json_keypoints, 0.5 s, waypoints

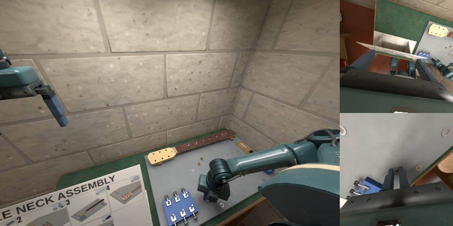R 257 -273 28, 0 2 -100, -65 -76 -2, 14. L 414 184 448, 0 0 -100, 0 -100 0, 110. Base. Head -22 32. Camera 112 -33 608, 79 -32 -53, -37 -93 0
{"right": {"points": [256.4, -275.4, 147.7, 267.9, -260.1, 28.0, 245.5, -286.3, 27.5]}, "left": {"points": [413.9, 183.9, 568.1, 413.9, 118.9, 448.1, 413.9, 248.9, 448.1]}, "base": [0.0, 0.0, 0.000], "head": [-0.383, 0.560]}

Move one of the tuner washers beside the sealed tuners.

{"right": {"points": [306.4, -257.0, 168.1, 317.1, -242.7, 48.4, 296.7, -266.6, 47.9]}, "left": {"points": [413.9, 183.7, 568.4, 413.9, 118.8, 448.4, 413.9, 248.8, 448.4]}, "base": [0.0, 0.1, 0.000]}
